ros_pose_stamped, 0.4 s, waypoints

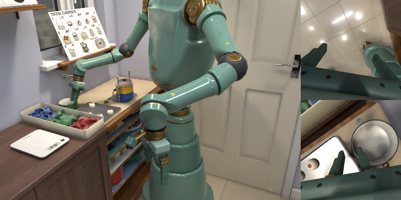R 502 -401 864, 35 12 -93, 32 -95 0, 31. L 383 524 959, 0 0 -100, 0 -100 0, 110. Base. Camera 660 1142 1489, -36 -84 -40, -91 41 -3
right_pose: {position: {x: 0.5016, y: -0.4013, z: 0.8637}, orientation: {x: -0.969, y: -0.157, z: -0.187, w: 0.029}}
right_gripper: {position: 0.0305}
left_pose: {position: {x: 0.3828, y: 0.5239, z: 0.9587}, orientation: {x: 1.000, y: 0.000, z: 0.000, w: 0.000}}
left_gripper: {position: 0.1100}
base: {forward: 0.0000, left: 0.0000, turn_left: 0.000}

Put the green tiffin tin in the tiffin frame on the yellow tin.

right_pose: {position: {x: 0.5121, y: -0.4006, z: 0.8352}, orientation: {x: -0.969, y: -0.161, z: -0.187, w: 0.030}}
left_pose: {position: {x: 0.3827, y: 0.5238, z: 0.9587}, orientation: {x: 1.000, y: 0.001, z: 0.000, w: 0.000}}
